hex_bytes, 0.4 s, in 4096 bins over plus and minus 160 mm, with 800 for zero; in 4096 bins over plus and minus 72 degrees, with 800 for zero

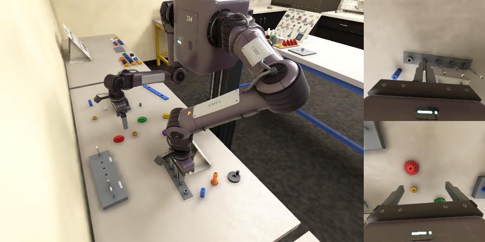R -300 617 828, 0 100 0, -50 0 87, 110. L -1 646 502, 0 100 0, -49 0 87, 7. Base. Camera 699, 0 60 80, 100 0 0

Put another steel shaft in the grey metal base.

8008008008008008000007F97FC780800800800FFF800800800
